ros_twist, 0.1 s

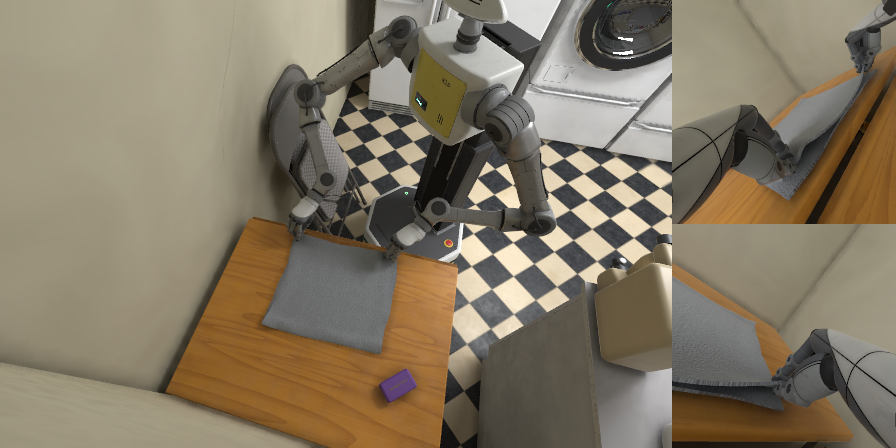R 687 41 788, 46 19 -87, 80 32 50, 0, tips 18 45 134, 26 57 136, 5 45 132, -11 51 132. L 437 278 789, 49 9 -87, -85 -16 -50, 0, tips 17 -42 135, 22 -56 136, 7 -51 136, -11 -52 132. Camera 846 659 1889, -24 -46 -86, -87 49 -2

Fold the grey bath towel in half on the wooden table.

right_twist: {linear: {x: 0.005, y: 0.004, z: 0.003}, angular: {x: 0.00, y: 0.00, z: 0.00}}
right_gripper: {position: 0.000}
right_thumb: {thumb_x: -0.005, thumb_y: -0.048, thumb_z: 0.022}
right_index: {index_x: 0.009, index_y: 0.036, index_z: 0.013}
right_middle: {middle_x: 0.005, middle_y: 0.031, middle_z: 0.008}
right_ring: {ring_x: 0.000, ring_y: 0.017, ring_z: 0.000}
left_twist: {linear: {x: 0.004, y: 0.003, z: 0.004}, angular: {x: 0.00, y: 0.00, z: 0.00}}
left_gripper: {position: 0.000}
left_thumb: {thumb_x: -0.009, thumb_y: 0.044, thumb_z: 0.025}
left_index: {index_x: 0.000, index_y: -0.024, index_z: 0.007}
left_middle: {middle_x: 0.004, middle_y: -0.029, middle_z: 0.013}
left_ring: {ring_x: 0.000, ring_y: -0.016, ring_z: 0.000}
